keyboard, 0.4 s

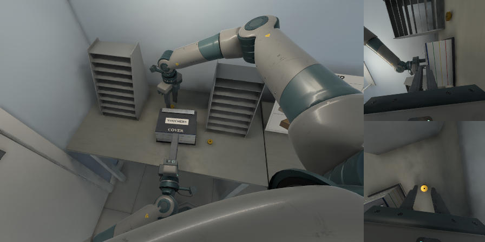R -53 680 571, 0 100 0, 58 0 81, 45. L -26 606 326, 9 0 100, 0 100 0, 11. Base. Camera 717, 0 83 56, 100 0 0

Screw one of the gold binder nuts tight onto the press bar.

R> d1 f9 s1
